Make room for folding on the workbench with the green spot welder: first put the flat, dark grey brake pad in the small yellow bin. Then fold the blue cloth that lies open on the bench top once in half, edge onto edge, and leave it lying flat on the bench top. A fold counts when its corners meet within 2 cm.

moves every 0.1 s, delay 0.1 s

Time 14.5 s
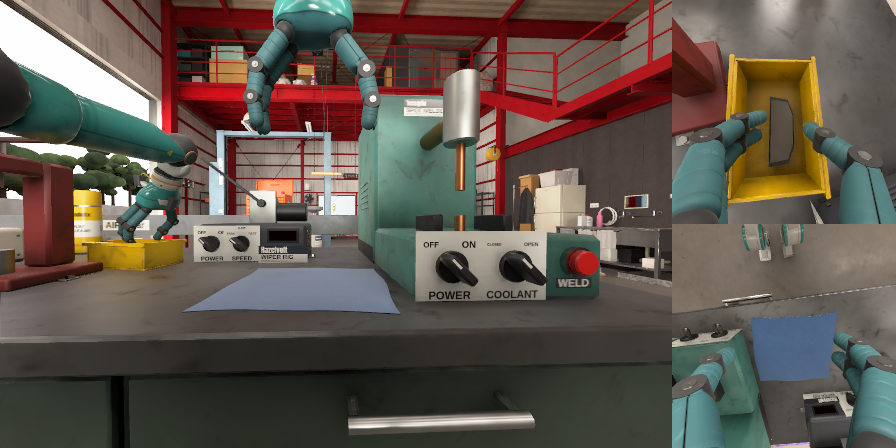C501 R495472317500600499400500508104t500439646i512560647m488560647e566426297 L383507388448583521528493596045t500531646i512473647m488466647e411465301

R506512512501518500500t500506500i500488500m500488500 L506470485498497494500t500514500i500482500m500489499
R506512512501518501500t500506500i500494500m500494500 L516475482497497493500i500486500m500493500
R507512512500518501500t500507500i500495500m500495500 L528484480497497492500m500497500
R507512513500518500500t500508500i500496500m500496500e504501499 L534493480497497492500
R506512513500518500500t500500501 L537500482497497493500
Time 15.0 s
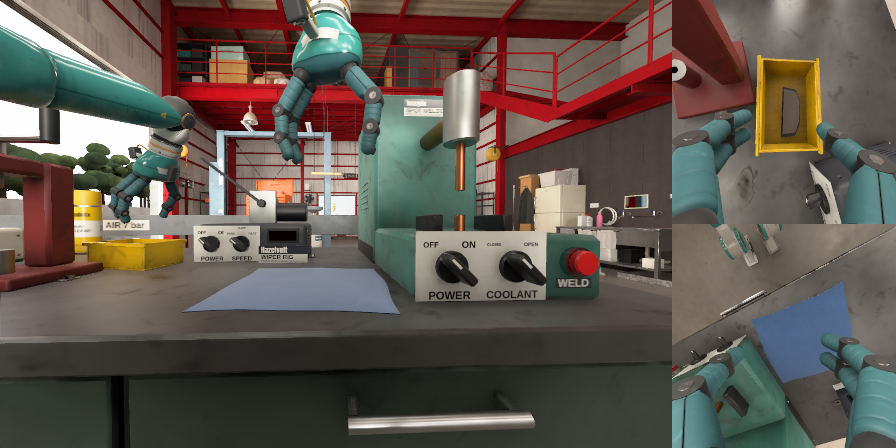C501 R498479324499600500409499542083t500448645i512548646m488548646e569428298 L393495379458589516522493597073t500546646i512456647m488455647e405459297

R506512512501518500500t500509501i500488500m500488500 L539504483497497493500
R507512512501518500500t500503500i500499500m500499500 L540505484497497493500
R506512512500518501500t500504499 L539505484497497493500
R506512513500518501500e502503502 L539504484497497492500e501498500
R507513513501519500500e502502501 L539504484497497492500e502490499
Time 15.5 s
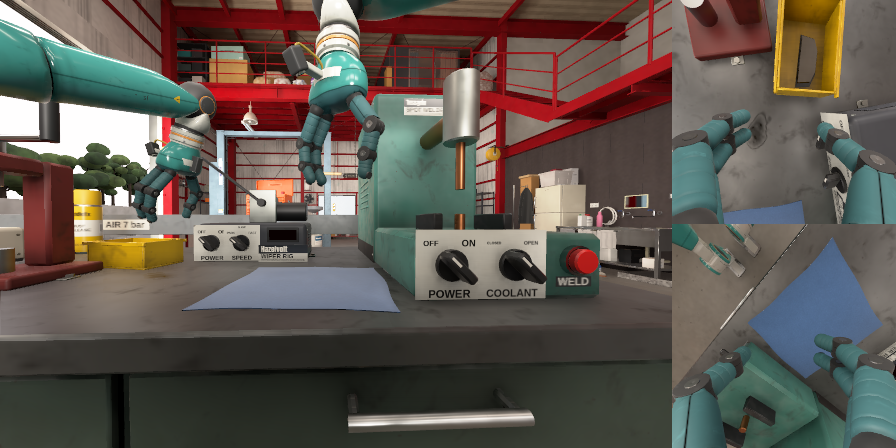C501 R502486331499600500429499570072t500454646i512543647m488543647e571429299 L415497369469595510516495599074t500546646i512455647m488455647e404459297

R506512512501519500500e502502501 L539504484498497493500e503490499
R506512512500518500500i500501500m500501500e501504502 L539504483497497493500e504492500
R506512512500517500500e501504502 L539504484497498492500e505494501
R506513512500518500500e501504502 L539504484497498492500e506498502
R506512511501518501500 L539504484497497493500
